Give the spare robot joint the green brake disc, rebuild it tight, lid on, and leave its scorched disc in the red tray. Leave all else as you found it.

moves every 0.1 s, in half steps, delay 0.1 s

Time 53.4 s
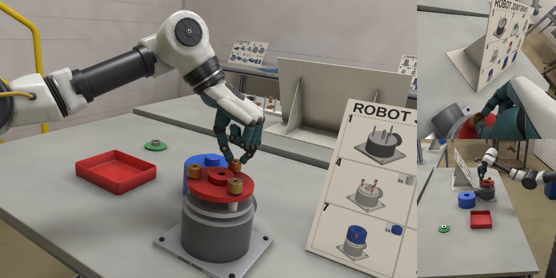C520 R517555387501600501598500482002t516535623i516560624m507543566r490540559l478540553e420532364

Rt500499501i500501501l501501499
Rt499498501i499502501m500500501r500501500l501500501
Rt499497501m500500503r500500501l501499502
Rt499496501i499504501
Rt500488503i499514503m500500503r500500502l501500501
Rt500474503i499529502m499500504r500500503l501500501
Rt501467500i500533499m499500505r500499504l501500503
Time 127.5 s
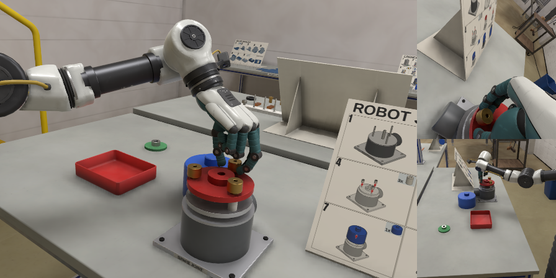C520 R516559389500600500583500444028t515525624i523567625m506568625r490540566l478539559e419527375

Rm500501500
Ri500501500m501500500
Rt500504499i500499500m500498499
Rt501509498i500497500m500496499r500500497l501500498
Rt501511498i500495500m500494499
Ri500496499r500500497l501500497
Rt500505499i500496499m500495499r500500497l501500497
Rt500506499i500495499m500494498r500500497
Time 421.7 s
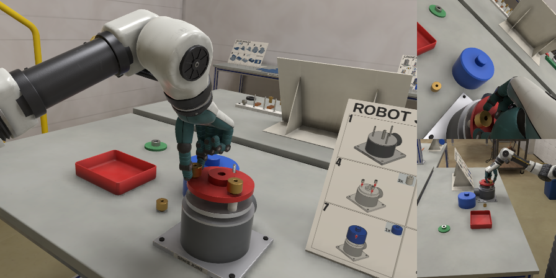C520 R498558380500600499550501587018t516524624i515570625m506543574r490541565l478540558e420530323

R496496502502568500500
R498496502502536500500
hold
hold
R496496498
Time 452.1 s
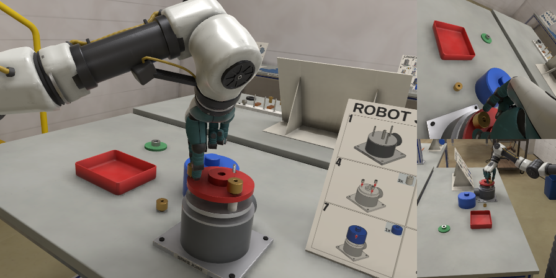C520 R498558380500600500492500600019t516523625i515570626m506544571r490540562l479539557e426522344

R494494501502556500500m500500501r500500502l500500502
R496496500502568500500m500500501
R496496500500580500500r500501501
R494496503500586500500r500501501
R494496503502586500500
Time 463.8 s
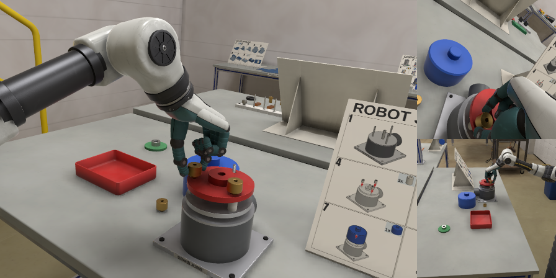C520 R498558380500600500579500562012t515527625i515565625m507544574r490540566l479539560e417533317

Rm500500497r500500497
Rt501514496i502489497m500500497r500500497l501501497
Ri501489497m500500497
Rm500500497r500500497
Rm500500497r500500497l500500498
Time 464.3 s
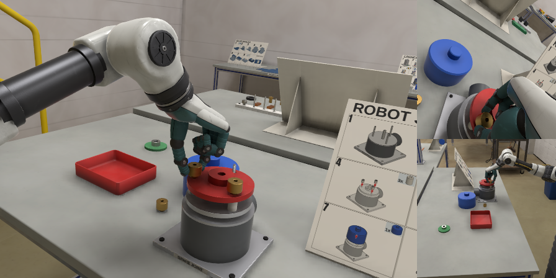C520 R498558380500600500579500562009t516529624i516562625m507544569r490540561l479540555e417533317

R498496500500484500500t500511497i501491497m500500497l500500498
R498496500498452500500t500513497i501490497m500500497r500501497l500500498
R498496498498426500500t500514496m500500497l500501498
R498496498500414500500m500500497
R498496500500412500500m500501498r499501499
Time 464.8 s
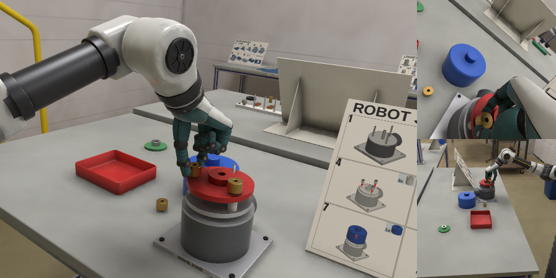C520 R497558380500600499553501585009t517529624i515562625m507544564r491541557l479541552e419531319

R498496502500420500500
R498496502500432500500
R498496500500442500500t496513496i502489496r500502499l500501500
R496496500500448500500
R492496503500466500500
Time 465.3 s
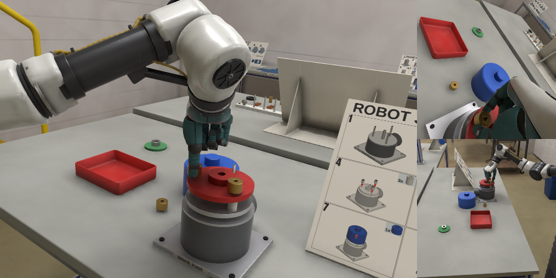C520 R497558380500600500496500600009t518530624i515563625m507545563r490543556l478542551e425525340

hold
hold
Ri502490497
Rt499506499i501495499
Rt501500500i499500500
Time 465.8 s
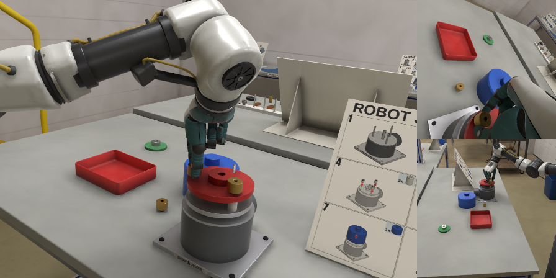C520 R497558380500600500486500599010t516529624i516562624m507545563r490543556l478542551e427520347

Rt500498500i499502500
Rt500497500i500504500
R494496501
Ri500501500
hold
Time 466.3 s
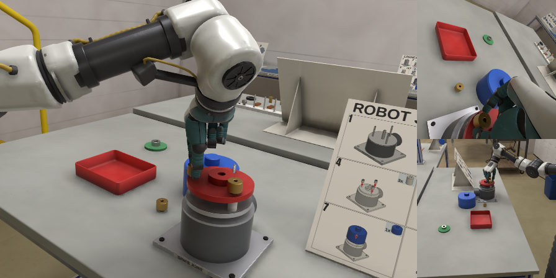C520 R497558380500600500486500599016t517525624i516566625m507545563r490543556l478542551e427520347

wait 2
R494494499
R496494498500514498500
R496494498500534498500
R494496497500550500500
R494494499502556500500t499499500i500502500m500499505r500499502l500500502
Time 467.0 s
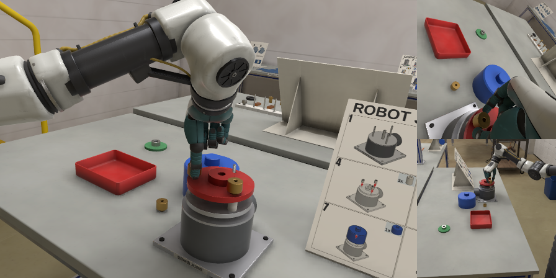C520 R498558380501600499500501600015t517525624i515565624m507545563r490543556l478542551e426524342

R494496501502566500500i500503501m500498507r500498506l501498505
R496496502502578500500i500504501m500498508r500498504l500499503
R496498502502586500500t499499500m500498504r500498506l501498505
R494496503502588500500m499500502r500499505l500499504
R494496503502574500500m499500502
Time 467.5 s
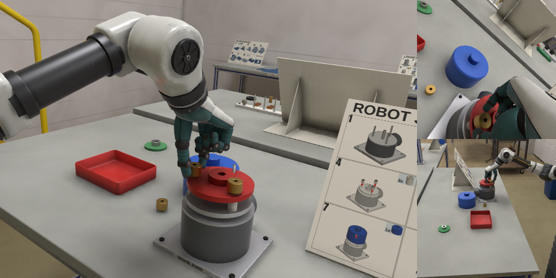C520 R498558380500600499559500580017t516524624i515570625m507542571r490540562l479540556e419530321

R496496500502544500500m500501503
R498498500m500501502r500500501l500500501
Rr500500501
Rm500501501
Rt500503500i500496500
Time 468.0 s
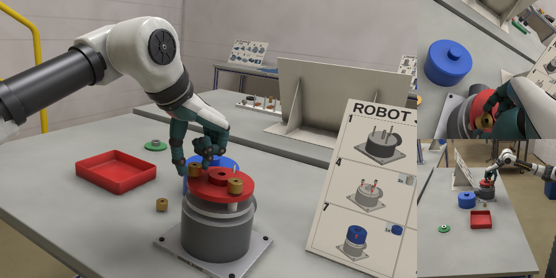C520 R498558380500600500579500562018t515524624i515570626m506543573r490540566l478539559e417533318

Rt500505500i500495500
Ri500495500
Rt500504500i500496500
Rt500502499i500497499
Rt500507498i501493498m500500498r500500498l501500498
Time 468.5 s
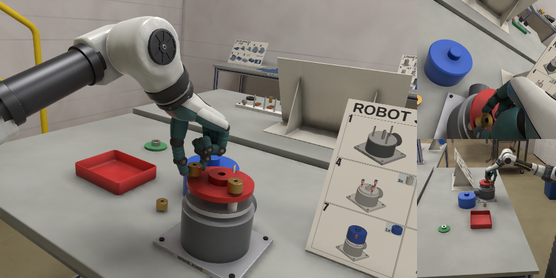C520 R497558380500600500579500562011t515528624i516564626m506544574r490540566l478539559e417533318

Rt500509497i501492497m500500497r500500497
Rt500505499i500496499m500500497l501500497
Rm500500497r500500497
Rm500500497r500500497l500500498
R498494500500498500500t500507499i501495499m500500497l500500498
R498496500500472500500i501494499m500500497r500500497l500500498
R498496498500440500500t500508498m500500497l500501498
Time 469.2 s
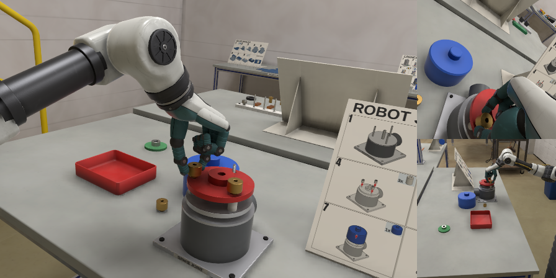C520 R498558381500600500578500563010t516528624i516563625m507544569r490540561l479539555e417533318

R498494496500418500500t500509498i501493498m500500497r500501497l500501498
R500496498500414500500t499510497i501492497m500500497l500501498
R500496500500416498500t498511497i501489497m500500497l500501498
R498496502500426498500t497513496i501488496m500501498r500501499
R498496500500436500500t497514496i502488496l500501499
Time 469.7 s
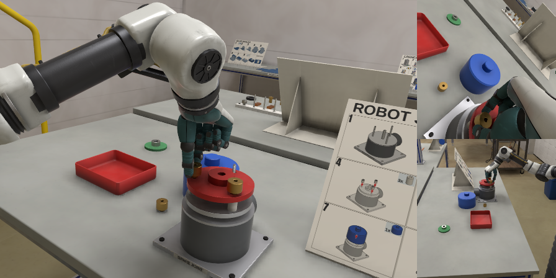C520 R497558380500600500522500598010t518529624i515562625m507544564r490541557l479541552e422529328

R498496500500444500500t497514496m500501499r499501499
R496496502500454500500r499501499
R494496503
R494494503500490500500
R494496501
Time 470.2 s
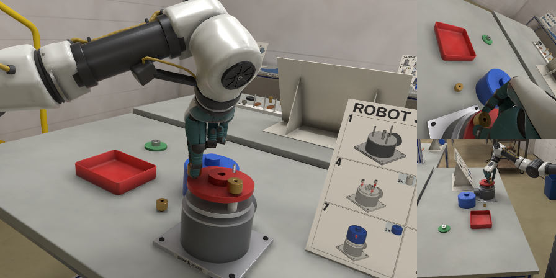C520 R497558380500600500487500599010t518529624i516562625m507545563r490542556l478542551e427520346

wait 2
Rt497511497i501490497
Rt499504499i500496499
Rt500499500i500501500
Rt500497500i500503500
Rt500496500i500505500
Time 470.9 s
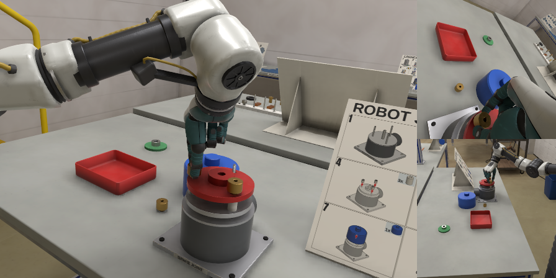C520 R497558380500600500486500599012t517527624i516563625m507545563r490542556l478542551e427520347

Ri500504500
hold
Rt499500500i500502500m500499504r500499502l500499501
Rt499500500i500502500m500499506r500499504l501498505
Rt498500500l500499503
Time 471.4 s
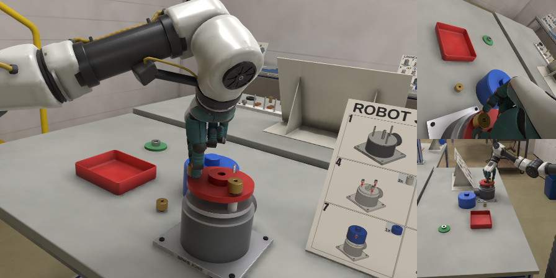C520 R497558380500600500486500599017t517524624i516568625m507545565r490542557l478541552e427520347

R494496499500502498500i499502500m499500506r500499506l501499506
R496496498500520498500m499500505l500499504
R496496498500538500500m500500502r500499505
R494496499500550500500m500500502r500500502l500500502
R494494499500556500500m500500502r500500502
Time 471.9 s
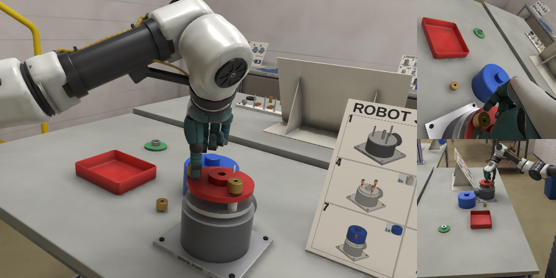C520 R498558380500600499502501600019t515524624i515571625m506544572r490540565l478539558e425525340

R494496499500568500500
R494496501502580500500
R494496501502586500500m500500501
R496494502502588500500
R498494502502570500500
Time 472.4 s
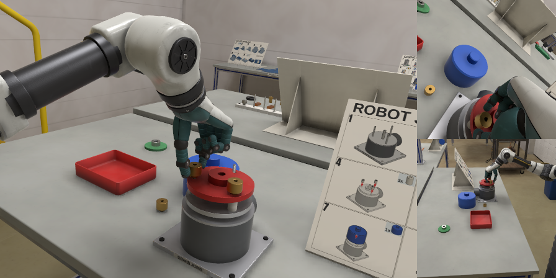C520 R497558380500600499561501579018t515524624i515571625m506544574r490540566l479540560e419530320

R496496502502538500500
R498498500
hold
hold
Rt500505500i500497500
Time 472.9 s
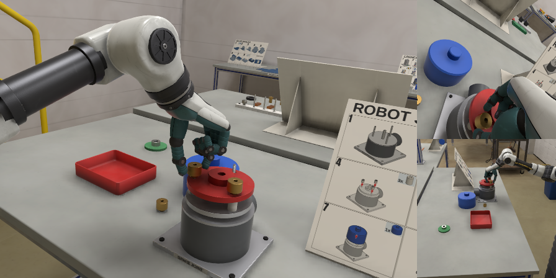C520 R498558380500600500579500562018t515524624i515571625m506544574r490540566l479540560e417532318

hold
Ri500497500
Rt500499500i500496500
hold
Ri500496500
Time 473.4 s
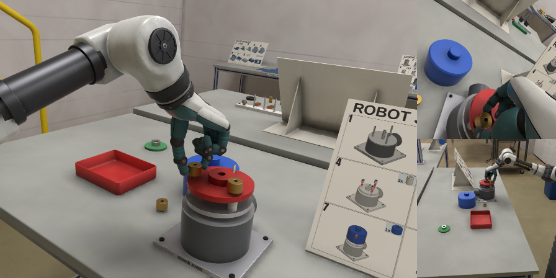C520 R498557380500600500578500562014t515527624i515567625m506544574r490540566l479540560e417532318

Rt500503500i500499500
Rt501508499i501496499m500500499r500500498l500500499
Rt500502500i500499500m500500501r500500499l500499500
Rt500506498i500494498m500500499r500500499l500500499
Rt500511497i501489497m500500497r500500497l501500497
Rt501513496i502487496
Rt501513497m500500497r500500497
Rt501514496m500500497r500500497l501500498
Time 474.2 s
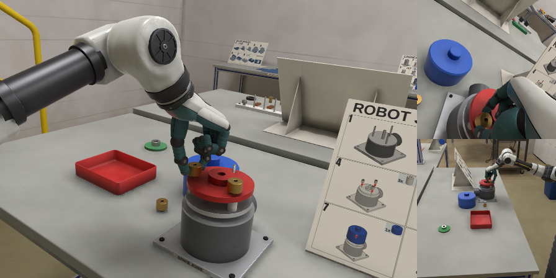C520 R498558380500600500578500562010t515529624i515562624m506544571r490540563l479539557e417532318

Rm500500497l500500498
Rm500500497r500500497l500500498
R496496500500496500500m500500497r500501497l500500498
R496496500500468500500
R498496500500436500500m500500497r500501498l500501498
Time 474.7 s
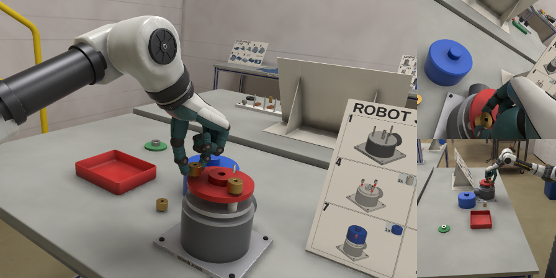C520 R498558380500600500578500563009t515529624i516562625m507544567r490540559l479539554e417532317

R498496498500416500500
R498496500500412500500
R498496500500418500500m500501498r500501499l500501499
R496496502500430500500
R496496502500440498500
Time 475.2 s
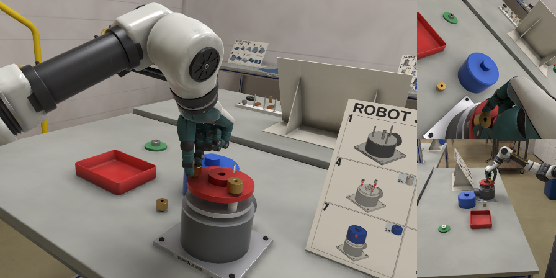C520 R497558380500600500526500597009t517529624i516563625m507544564r490541557l478541552e422529329

R498496502500446498500t498512497r500501499
R496496502500458500500
hold
R494496503498492500500t497513496l500501500
hold
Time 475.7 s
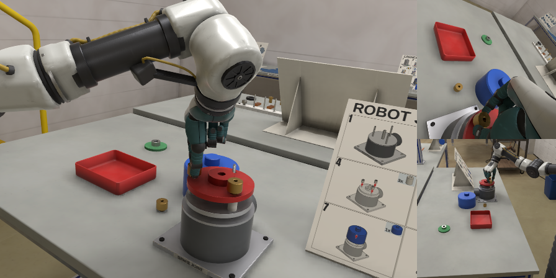C520 R497558380500600500486500599010t518529624i516562624m507545563r490542556l478541551e427520346

hold
R494496501500500500500
hold
hold
hold
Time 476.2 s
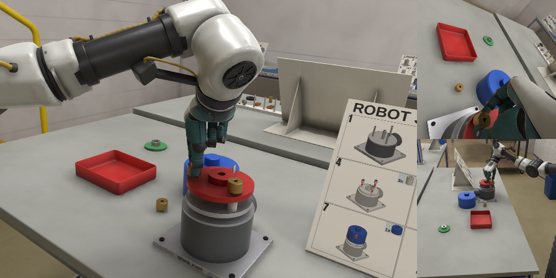C520 R497558380500600500485500599010t517529624i516562624m507545563r490543556l478542551e427519347

Rt497511497i501491498
Rt499504499i501497499
Rt500499500i500501500
Rt500497500i500503500
Rt500497500i500504500
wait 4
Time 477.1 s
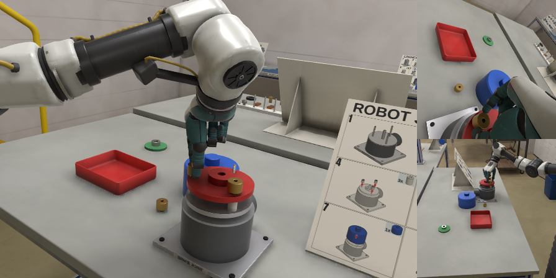C520 R497558380500600500485500599016t517524624i516566625m507545563r490543556l478542551e427519348

Rt499499500i499501500m500499504r500498502l500499501
R494496499500502500500i499502501m500498507r500498506l501498505
R496496496500518498500t498499500i499503501m500498508r500500505l500499503
R496496496500536498500m500499504r500499503l501498505
R494496497500546500500t499500500i500501500m500500502r500500502l500500503
R492496501500546500500m500500502r500500502
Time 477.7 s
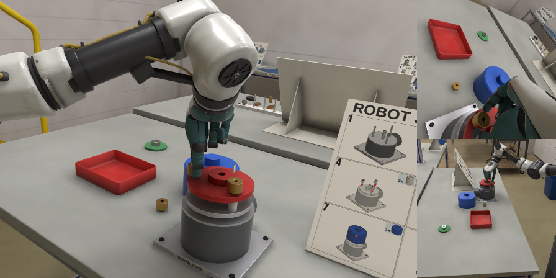C520 R498558380501600499497501600018t516523624i515569626m507542570r490541561l478540555e425524341

R494496501500558500500r500500502l500500502
R496496500500572500500m500500502r500500502
R496496500502584500500m500501502r500500502
R494496503502586500500r500500502l500500501
R494496503502582500500
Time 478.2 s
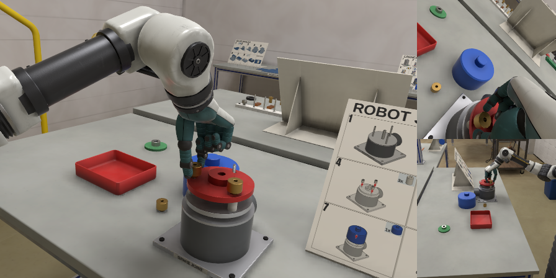C520 R498558380500600499549501587018t515523624i515570625m507542573r490541564l478540559e420530322

R496496502502554500500l501499501
R498498502502524500500r500500501
hold
hold
hold
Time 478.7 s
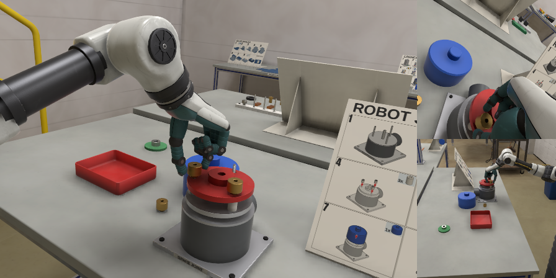C520 R498558381500600500579500562018t515523624i515570625m507543574r490541566l479539560e417533318

Rt500505500i500495500
hold
Ri500495500
Rt499500500i500499500
Rt500504499i501496499r500500499l500500499
Rt500509497i501491497m500500497r500500497l500500498
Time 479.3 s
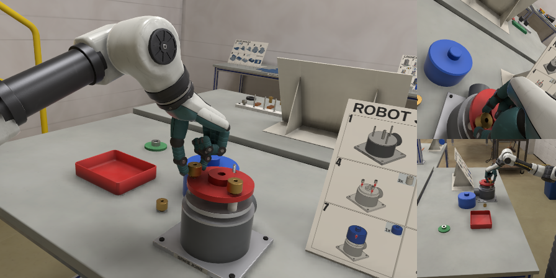C520 R498558380500600500579500562011t515527624i516564625m507543574r490541566l479539559e417533318

Rt501514496i502487496l500500497
Rt501511497i501491497m500500497r500500497l501500497
Ri501491497m500500497r500500497
Rt500511497i501491497m500500497l501501497
Rm500500497r500500497
Rm500500497l500500498
R496494498500482500500m500500497r499500497l500500498
R496496498500450500500
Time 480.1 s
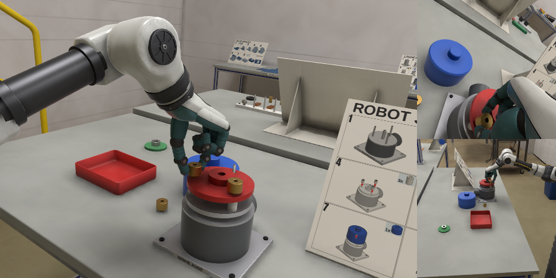C520 R498558380500600500579500562009t516529624i515562624m507543567r491540560l480540554e417533318

R498494498500424500500t500512497i501490497m500500497r500501498l500501498
R498494498500414500500i502488497m500501498
R498496500500412498500r500501499l500501499
R498496500500422498500m499501499r499501499
R498496500500436500500l500501499
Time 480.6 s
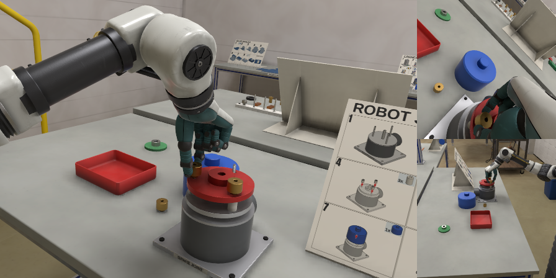C520 R497558380500600499532501595009t517529624i516562625m507544563r490541557l479540552e421530326

R498496500500444500500
R496496502500448500500t497513496r500501499
R496496502500466500500
hold
hold
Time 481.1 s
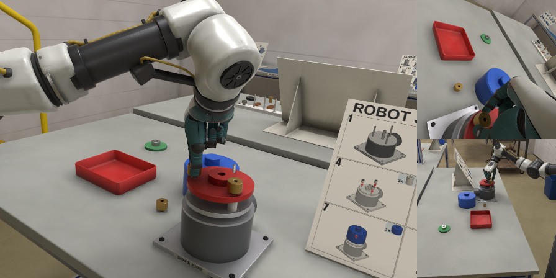C520 R497558380500600500487500599010t518529624i516562625m506545563r490542556l478541551e427520346

R494496499t496512497r500501500
R494496499500500500500
hold
hold
R496496500
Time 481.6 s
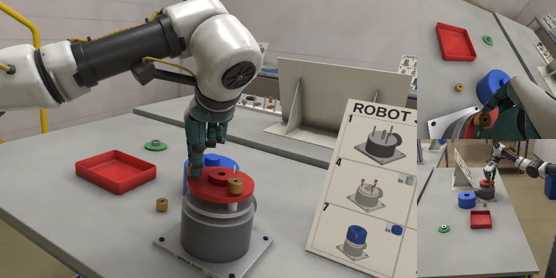C520 R497558380500600500486500599010t516529624i516562625m506545563r490543556l478541551e427520346

Rt499507498i501493498
Rt500501500i500499500
Rt500498500i500502500
Rt500496500i500504500
Rt500496500i500504500
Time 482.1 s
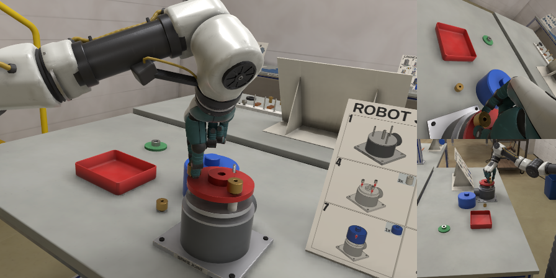C520 R497558380500600500486500599012t517528624i516563625m506545563r490543556l478541551e427519347

hold
Rt499499500i499503500m500499505r500498503l500500503
Rm500498507r500499503l500499503
Ri500502500m500498508r500498506l501498506
R494496501i500501500m500500504l500499504
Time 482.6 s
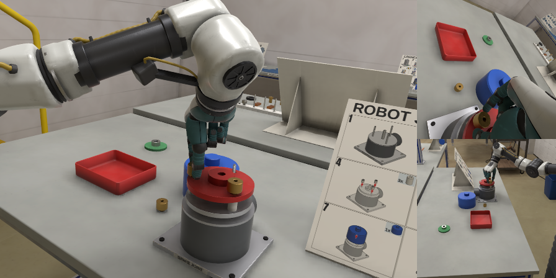C520 R497558380500600500486500599017t516524624i515569625m506543567r490542558l478541553e427519347

R494498501500510498500m500501504l500500503
R494498501500528498500t500499500m500501503r500500502l500500502
R494498497498546500500r500500502
R494496497500552500500m500500502r500500502
R496496498502562500500r500500502l500500501
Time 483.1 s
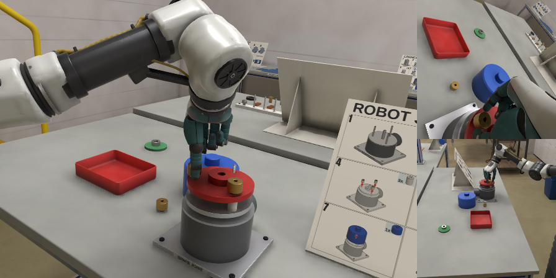C520 R497558380500600499503501600018t515524624i515570625m506543573r490541564l478540558e425526338

R496496500502574500500l500500501
R496496500502584500500
R496496502502588500500
R496494502502582500500
R496494502502556500500
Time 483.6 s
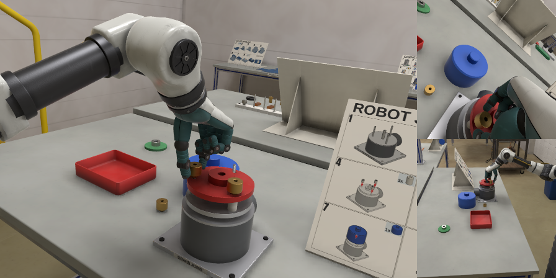C520 R498558380500600499561500579018t515523624i515570625m506543574r490541565l478540559e419531319

hold
hold
hold
hold
Rt500504500i500495500
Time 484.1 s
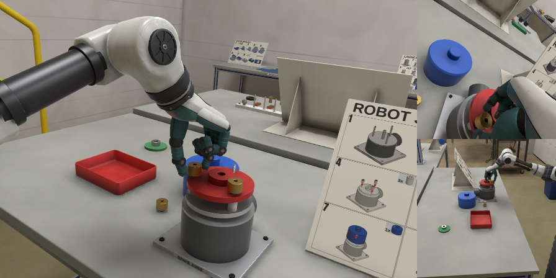C520 R498558380500600500579500562018t515523624i515570625m506543574r490541565l478540559e417532317

hold
Rt500504500i500495500
Rt500504500i500496500
Rt500499500i500499500
Rt500503499i500496499m500501499
Rt500508498i501492497m500500497r500500497l501500498
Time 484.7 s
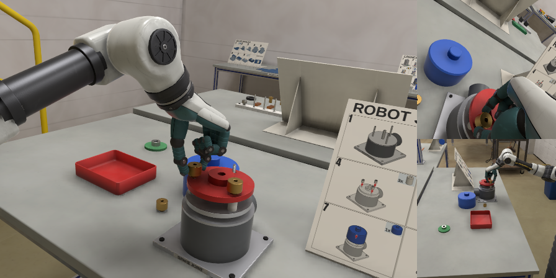C520 R498558380500600500578500562012t516527624i515564626m506543574r490541565l478540559e417532317

Rt500506499i501495498
Ri501495499m500500497r500500497l501500497
Rt500506499m500500497r500500497
Ri500495499m500500497l500500498
Rt500507499i500494499m500500497r500500497l500500498
R498496500500482500500i500493498m500500497l500500498
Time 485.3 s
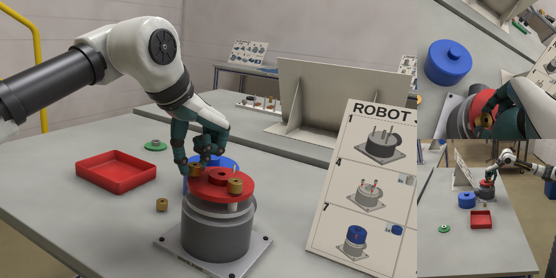C520 R498558380500600500578500562010t516528624i516563625m506543569r490541561l479540556e417532317

R498498500500450500500t500508498m500500497r500501497l500501498
R498498498500424500500i501492498m500500497l500501498
R498496498500414500500t499510498
R498496500500414500500t499511497i502490497m500501498r500501498l500501498
R496498502500424500500t498512497i502487496
